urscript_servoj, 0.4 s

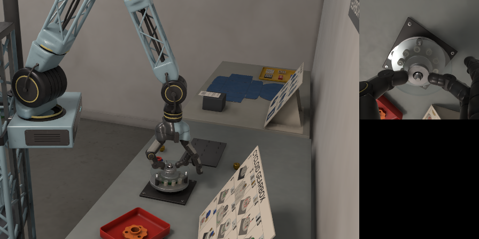R joints 28 24 11 133 -11 24 -15, 498 -149 89, 0 0 -100, 99 12 0, 34, tips 0 -32 159, 30 95 176, 0 26 160, -30 94 176. Torso joints 543. Camera 334 -1448 792, 13 92 -37, 99 -12 5
servoj([0.4933, 0.4204, 0.1870, 2.3207, -0.1885, 0.4134, -0.2665])
rq_move(198)
set_thumb([0.000, -0.032, 0.159])
set_index([0.030, 0.095, 0.176])
set_middle([0.000, 0.026, 0.160])
set_ring([-0.030, 0.094, 0.176])
set_torso([0.543])

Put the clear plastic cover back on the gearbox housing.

servoj([0.4931, 0.4264, 0.1864, 2.3217, -0.1933, 0.4065, -0.2711])
rq_move(222)
set_thumb([0.000, -0.022, 0.154])
set_middle([0.000, 0.012, 0.154])
set_ring([-0.030, 0.095, 0.176])
